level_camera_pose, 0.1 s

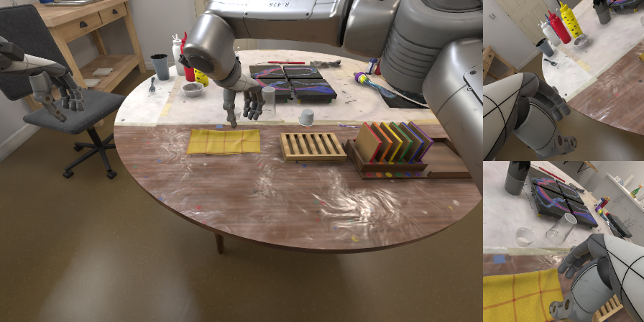R -1 320 531, 0 100 0, 65 0 76, 46, tips 14 20 134, 25 82 135, 7 82 135, -12 82 131. L -411 263 469, 0 100 0, -8 0 -100, 34, tips 15 -26 134, 25 -76 135, 7 -76 135, -11 -76 131. Base. Head 5 42. Camera 412, 0 67 74, 100 0 0
R500580383500600500565500576046t500500500i500500500m500500500r500500500 L397566367500600500492500400034t500500500i500500500m500500500r500500500 B500500500 E500500

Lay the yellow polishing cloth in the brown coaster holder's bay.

R498581383500600500572500570047t500499500i500501500m500501500r500501500 L397566367500600500492500400033r500501500
